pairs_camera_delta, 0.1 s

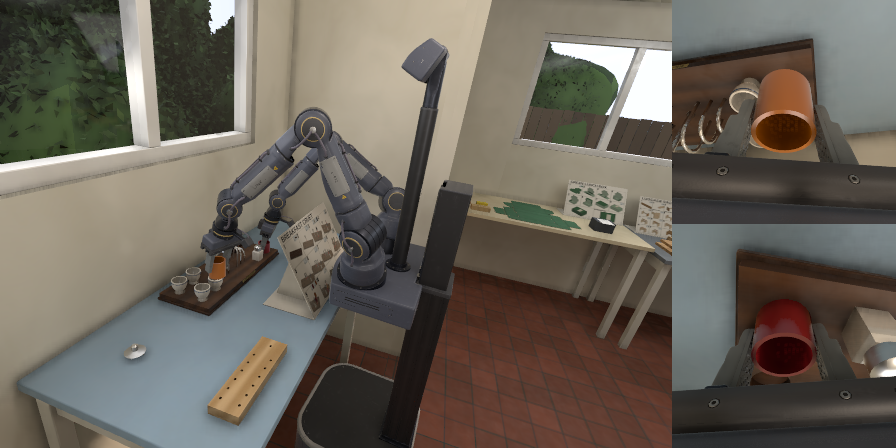R -312 95 1476, -33 87 36, -4 37 -93, 48. L -366 126 1055, -33 81 48, -54 26 -80, 50. Base. Camera 721, 11 -92 -37

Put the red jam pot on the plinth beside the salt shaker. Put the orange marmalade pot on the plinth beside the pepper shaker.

R: position x=+0 y=+0 z=+0 rotation rx=+0.0 ry=+0.0 rz=-0.1 grip=+15 | L: position x=+0 y=+0 z=+0 grip=-7 | base forward=+0 left=+0 turn_left=+0.0
